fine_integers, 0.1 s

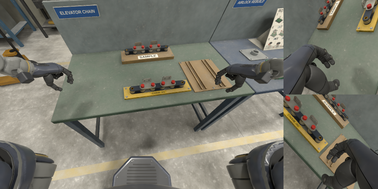R 432 -369 1043, 0 0 -100, 90 43 0, 37, tips 15 21 124, 23 72 125, 6 73 125, -10 40 66, -22 39 59. L 439 351 1042, 1 0 -100, -87 49 -1, 36, tips 14 -21 124, 23 -73 125, 6 -72 125, -10 -40 66, -22 -39 60. Base. Head 0 54. Camera 105 0 1433, 58 0 -81, 0 -100 0
43227,-36929,104286,16739,26576,-12,3663,1494,2081,12397,2330,7230,12501,617,7259,12511,-997,4012,6575,-2154,3945,5934,43888,35097,104200,-15814,27026,-18,3604,1449,-2146,12410,2340,-7253,12469,626,-7248,12497,-992,-3999,6589,-2152,-3867,5979,0,0,0,-2,9485

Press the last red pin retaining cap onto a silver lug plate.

43264,-36910,104292,16739,26591,-13,3605,1480,2088,12396,2374,7303,12499,615,7265,12508,-1006,4011,6566,-2103,3951,5945,43376,36914,104244,-16676,26601,62,3584,1468,-2168,12408,2418,-7304,12466,623,-7253,12494,-996,-3994,6580,-2130,-3863,5985,-4,1,0,4,9480
